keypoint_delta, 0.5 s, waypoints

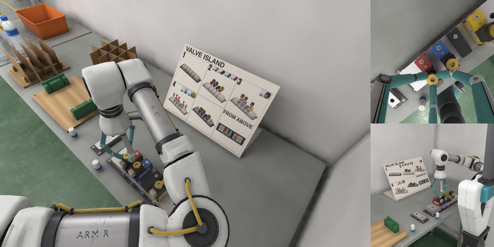R -178 586 374, 0 100 -2, -35 -2 -94, 19, tips 0 -16 199, 15 7 199, -13 9 199. Base. Camera 696, 2 75 66, 100 -2 0

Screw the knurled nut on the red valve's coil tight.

R500500499495500485502501515t500512496i479496493m514485493 B499500500
